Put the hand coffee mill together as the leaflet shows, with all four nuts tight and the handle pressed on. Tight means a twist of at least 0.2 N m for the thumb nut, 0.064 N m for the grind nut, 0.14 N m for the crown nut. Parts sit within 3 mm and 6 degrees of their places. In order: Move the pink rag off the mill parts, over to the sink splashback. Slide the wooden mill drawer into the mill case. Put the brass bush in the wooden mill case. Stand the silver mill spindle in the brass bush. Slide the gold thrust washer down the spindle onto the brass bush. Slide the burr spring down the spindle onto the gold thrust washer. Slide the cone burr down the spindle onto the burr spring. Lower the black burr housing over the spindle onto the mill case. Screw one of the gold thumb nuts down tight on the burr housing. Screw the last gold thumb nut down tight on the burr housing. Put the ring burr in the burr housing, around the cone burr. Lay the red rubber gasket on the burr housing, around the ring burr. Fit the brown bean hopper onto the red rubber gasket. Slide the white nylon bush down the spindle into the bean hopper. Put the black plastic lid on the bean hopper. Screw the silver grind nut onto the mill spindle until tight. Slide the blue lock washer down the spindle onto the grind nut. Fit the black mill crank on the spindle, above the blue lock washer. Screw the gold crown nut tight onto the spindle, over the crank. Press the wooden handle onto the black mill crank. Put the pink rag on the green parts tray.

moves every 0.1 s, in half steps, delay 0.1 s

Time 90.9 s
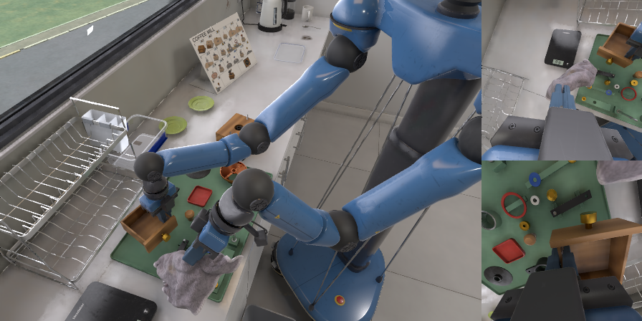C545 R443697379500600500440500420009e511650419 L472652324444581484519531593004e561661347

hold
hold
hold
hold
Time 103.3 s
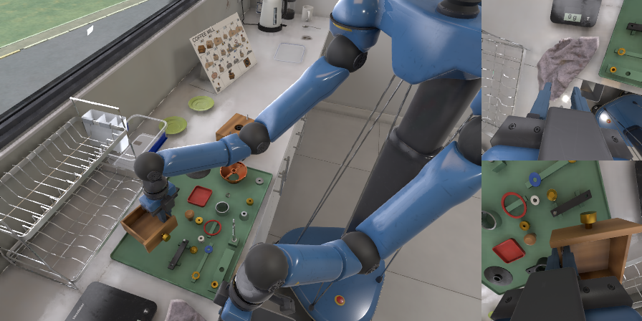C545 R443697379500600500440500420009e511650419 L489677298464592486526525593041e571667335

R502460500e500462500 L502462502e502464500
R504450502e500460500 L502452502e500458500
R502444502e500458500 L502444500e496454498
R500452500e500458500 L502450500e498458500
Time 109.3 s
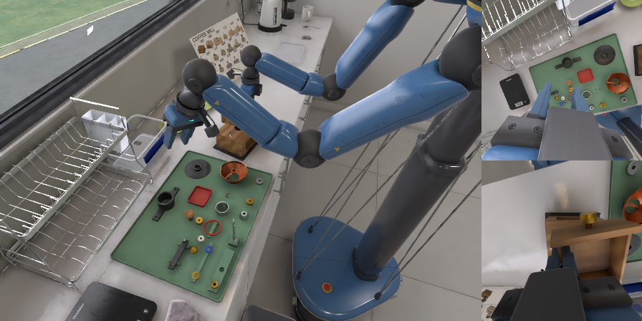C545 R512684503500600500460500408009e588648489 L455640408463592510577525559041e543630388

B497499478
B499499489
B499501490
B499504479
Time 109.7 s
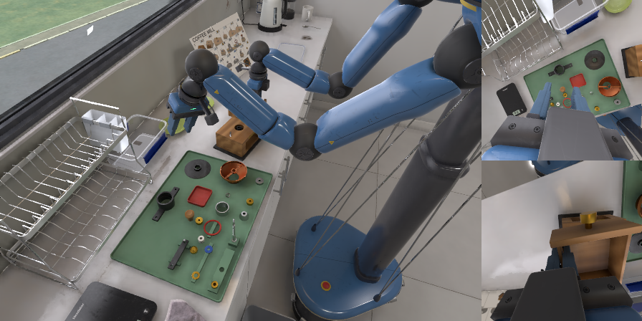C545 R517683508500600500456500410009e591648491 L455640416463592512579525556041e542630392

B498508462
B498511449
B497513439
B497513434
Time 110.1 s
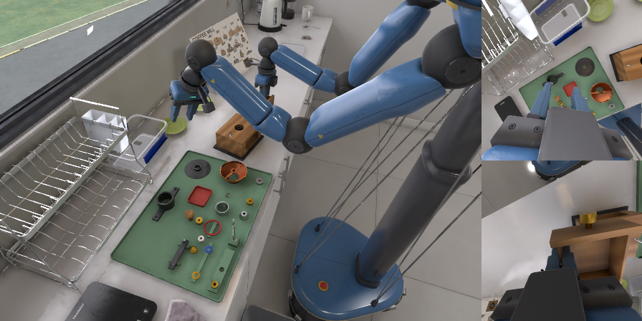C545 R528684518500600500445500416009e598648492 L455640434465592517586524545041e539630399

B498513434
B498512439
B498510449
B498507462
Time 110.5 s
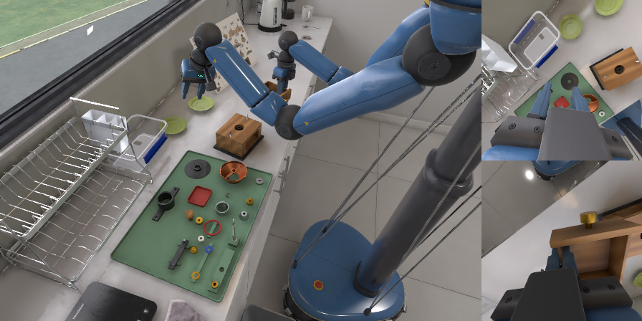C545 R549684532500600500429500430009e614648491 L461640465469592523593525526041e535630415

B499505478
hold
hold
hold
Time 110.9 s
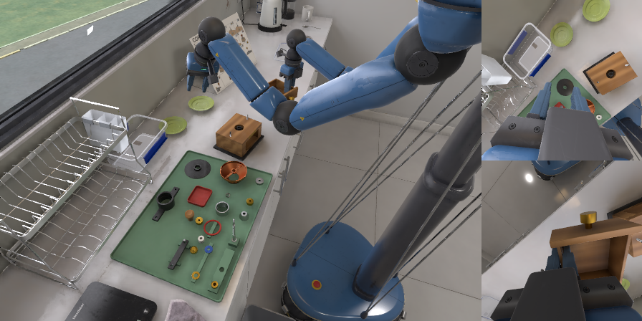C545 R553683534500600500426500432009e616648491 L462640470470592525594525523041e535630417

hold
hold
hold
hold
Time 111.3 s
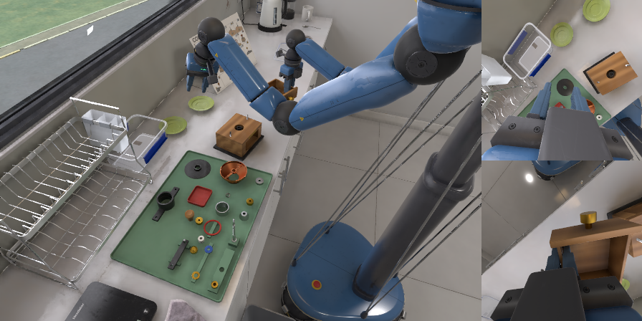C545 R553684534500600500426500432009e616648491 L462640470470592525594525523041e535630417

R498500482500498500500 L511508493
R495504459500494500500 L522520487
R494510437500492502500 L535532480
R491516422498490502500 L543540475
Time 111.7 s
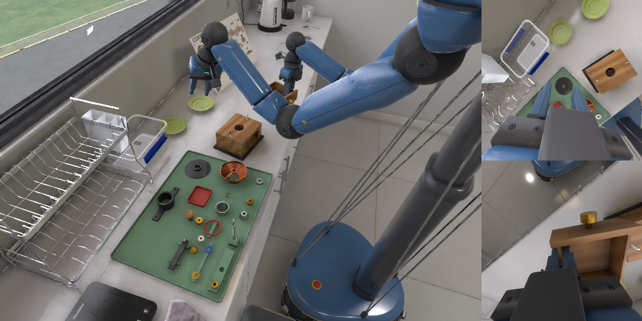C545 R552684529500600500428500430009e617649489 L465643469470592525594525523041e537632416

R490518414498488502500 L548542472502502500500
R486518414498488502500 L548542472
R486518416498488502500 L546544473
R488518416498488502500 L543546475500500498500
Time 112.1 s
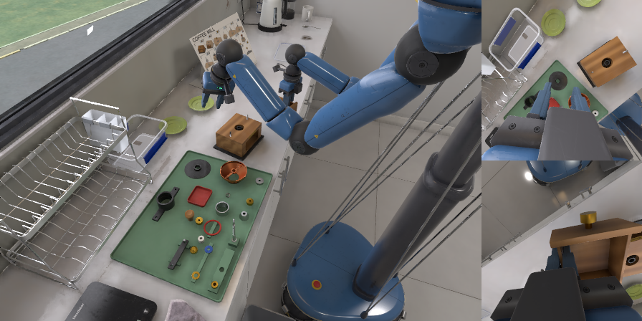C545 R549689508499600499436499423009e622652480 L477654462470592526594525522041e549643407

R490516418498488502500 L543546477500502496500
R492516416498488502500 L547548479500502496500
R488522418498488502500 L547548481501502494500
R487530422498490502500 L544548483501504492500
